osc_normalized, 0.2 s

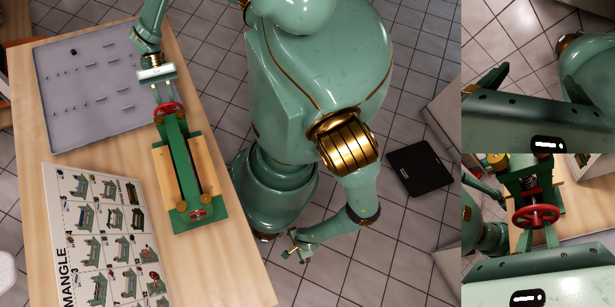R 392 -137 959, 3 74 -67, 100 -4 0, 25. L 75 344 423, 1 1 -100, 0 -100 -1, 110. Base. Camera 402 422 1765, -15 -39 -91, -94 35 1

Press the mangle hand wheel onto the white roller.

[0.005, 0.029, -0.001, 0.000, 0.000, 0.000, 1.00, 0.000, 0.000, 0.000, 0.000, 0.000, 0.000, -1.00, 0.000, 0.000, 0.000]
